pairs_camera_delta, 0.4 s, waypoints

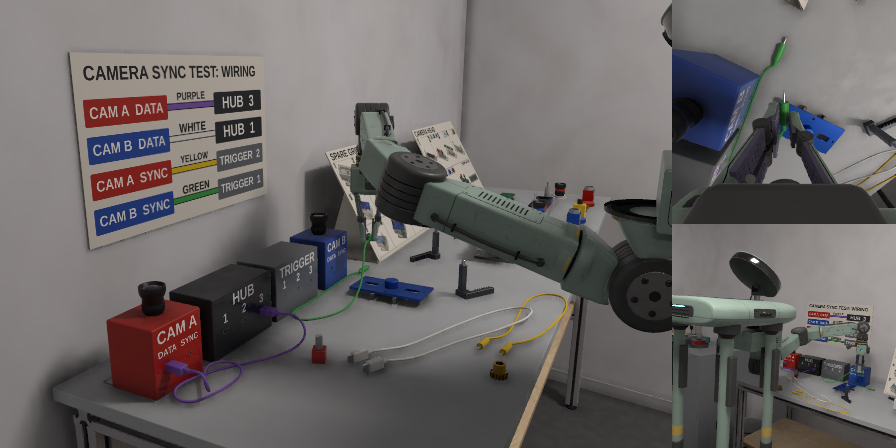R 72 19 1345, -1 97 26, 100 2 -4, 11. Base. Camera 1330, 0 -97 -25

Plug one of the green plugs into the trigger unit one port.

position x=-50 y=+20 z=-107 rotation rx=+0.4 ry=-32.7 rz=-8.7 grip=-10
